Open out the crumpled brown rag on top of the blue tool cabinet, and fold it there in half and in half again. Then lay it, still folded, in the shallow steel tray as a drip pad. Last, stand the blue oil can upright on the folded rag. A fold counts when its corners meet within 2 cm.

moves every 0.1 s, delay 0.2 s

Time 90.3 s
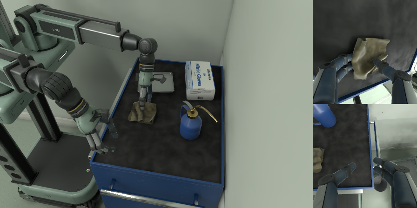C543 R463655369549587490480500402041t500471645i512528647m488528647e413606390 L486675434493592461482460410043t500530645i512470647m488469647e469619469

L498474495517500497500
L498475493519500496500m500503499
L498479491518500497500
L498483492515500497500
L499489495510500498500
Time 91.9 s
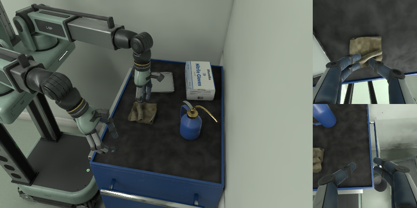C543 R463655369549587490480500402041t500471645i512528647m488528647e413606390 L486664430499600494460494408017t500517645i512484646m488482646e467606448

L501503493502524498500t500503502i500498501m500500501
L500503493502524498500t500499500i500501500m500502500
L500502493502524498500t500504501i500498501m500499501
L500502493501524498500
L501502493501525498500
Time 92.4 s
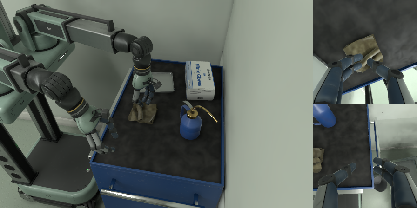C543 R463655369549587490480500402041t500471645i512528647m488528647e413606390 L486666427500600496434497425010t500514645i512487646m488486646e467607444

L501502493501525498500
L500503493502525498500
L500503493502524498500
L500503493502524498500
L500502493501524499500
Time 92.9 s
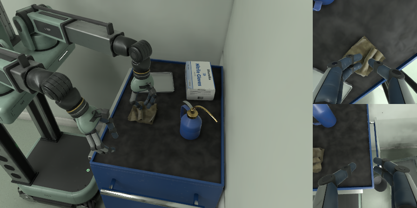C543 R463655369549587490480500402041t500471645i512528647m488528647e413606390 L487667424501600498412500453014t500516645i512486646m488485647e467608440

L500503493501524499500
L500503494501522499500
L500502495501519498500
L500501497501513499500
hold
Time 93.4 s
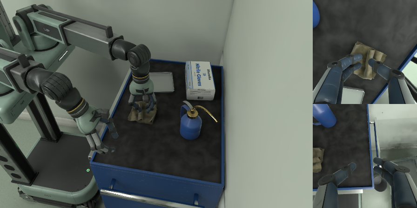C543 R463655369549587490480500402041t500471645i512528647m488528647e413606390 L487668421503600499401503486014t500516645i512486646m488485647e466609437

hold
hold
hold
L500506500
L500514501
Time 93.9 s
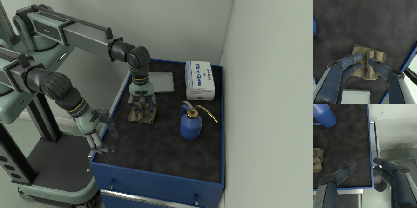C543 R463655369549587490480500402041t500471645i512528647m488528647e413606390 L487669420504600500400504497014t500516645i512486646m488485647e466610436

L499519501
L498519501
L498517500
L498513500
L499508500
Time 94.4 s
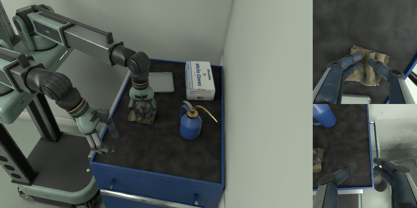C543 R463655369549587490480500402041t500471645i512528647m488528647e413606390 L486675420504600500400504497014t500516645i512486646m488485647e465614436

hold
hold
Lt500500501
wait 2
L496501501t500515501i500487500m500488500
L493502500t500530499i500478500m500478500
L489502500t500534498i500477500m500477500
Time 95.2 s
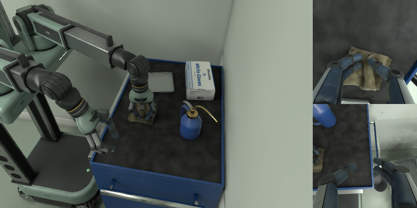C543 R463655369549587490480500402041t500471645i512528647m488528647e413606390 L486678420504600500400504497013t500515645i512486646m488485647e465617436

L488502500t500529498i500484500
L487500500t500518498
L488499501i500497500
L491499501t500502500
Lt500497501
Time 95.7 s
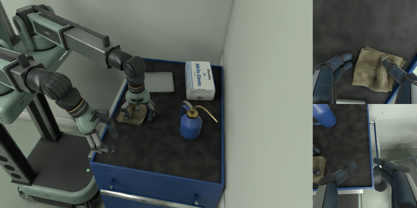C543 R463655369549587490480500402041t500471645i512528647m488528647e413606390 L482678420503600500400503497074t500552644i512461647m488461647e461618436

Lt500494501
L500498500t500493502
L500494500t500492502
L500487501t500492501
L500480501t500492501
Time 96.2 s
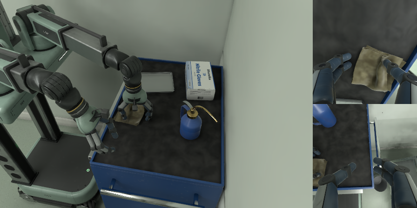C543 R463655369549587490480500402041t500471645i512528647m488528647e413606390 L480678420504600500400504497073t500551644i512460647m488460647e459617436

L500474501t500495500
L501472501t500498500
L500474501
L500481501
hold
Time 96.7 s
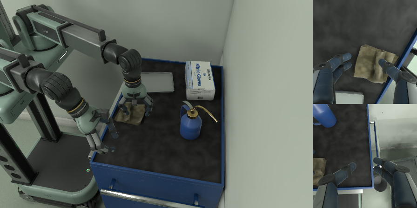C543 R463655369549587490480500402041t500471645i512528647m488528647e413606390 L480670420504600500400504497064t500541646i512460647m488460647e459611436

hold
hold
hold
L494501499500503502500t500488500i500512500m500512500
L488503498500507504500
L483507497500509505500t500488500i500512500m500512500
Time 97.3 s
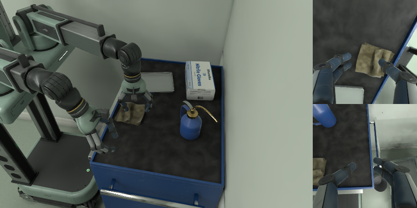C543 R463655369549587490480500402041t500471645i512528647m488528647e413606390 L480666420504600500400504497064t500541646i512460647m488460647e459607436

L481510497500510506500t500488500i500512500m500512500
L484516498500507505500t500488500i500512500m500512500
L489520500500504503500t500497500i500502500m500502500
L495521501t500493497i500506498m500506498
L498520501t500495500i500505500m500505500
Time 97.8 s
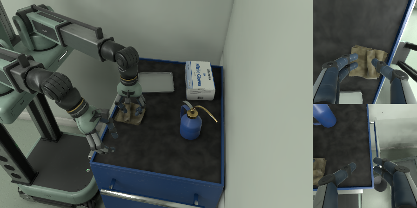C543 R463655369549587490480500402041t500471645i512528647m488528647e413606390 L474669419497600500400497508027t500522646i512478647m488478647e457610435

L500517500t500493498i500506499m500506499
L500514500t500487496i500510497m500510497
L500509500t500498500i500502500m500502500
Lt500498500i500503500m500503500
Lt500499500i500502500m500502500
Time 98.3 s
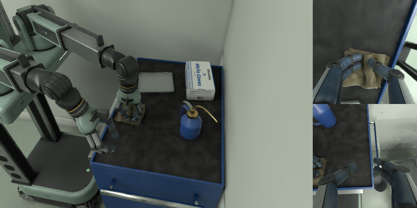C543 R463655369549587490480500402041t500471645i512528647m488528647e413606390 L472677419496600500400496509009t500512643i512486645m488486645e457617435

Lt500500501i500501500m500501500
Lt500501501i500499501
Lt500502501m500499501
L498501501t500504501i500496501m500496501
L494501501t500514502i500487502m500487502
L490501501500500499500t500524502i500477502m500478501
L489502501t500524501i500476502m500477501
